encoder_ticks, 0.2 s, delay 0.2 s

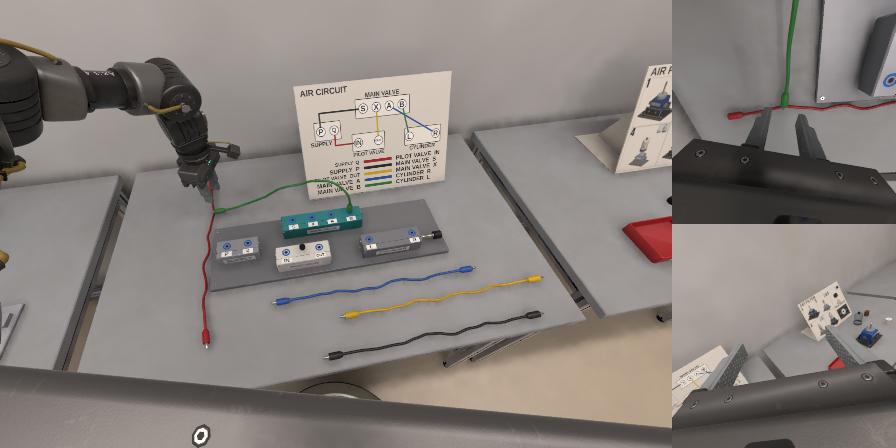R joints 28 139 -41 144 0 -38 -47, 422 -534 503, 93 -29 -21, -30 -95 -5, 110. L joints 96 32 -124 73 -64 11 -139, 602 368 92, 0 6 -100, -100 4 0, 34. Torso joints 791. Base. Head 5 54. Camera 123 6 656, 58 5 -81, 8 -100 0
2365,3624,1587,3683,2046,1620,1518,110,3145,2411,633,2884,1319,2174,462,34,791,0,0,2048,2100,2667

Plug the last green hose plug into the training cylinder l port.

2365,3625,1587,3684,2046,1620,1519,110,3072,2351,617,2815,1319,2122,540,34,791,0,0,2048,2100,2667
